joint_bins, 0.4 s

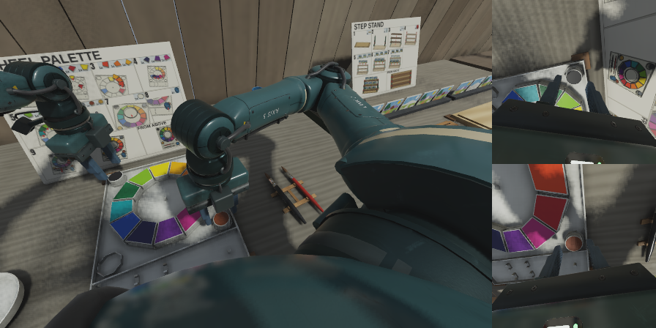R joints 86 43 -81 140 -87 97 107, 275 -130 48, 0 0 -100, -19 -98 0, 47. L joints 107 5 -116 61 -63 78 98, 553 22 59, 0 0 -100, 74 -67 0, 47. Torso joints 281. Base. Head -39 46. Camera 92 -51 390, 54 -44 -72, -63 -78 0

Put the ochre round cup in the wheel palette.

131 127 131 127 133 130 129 108 128 128 128 128 128 128 128 108 128 128 128 128 128 128
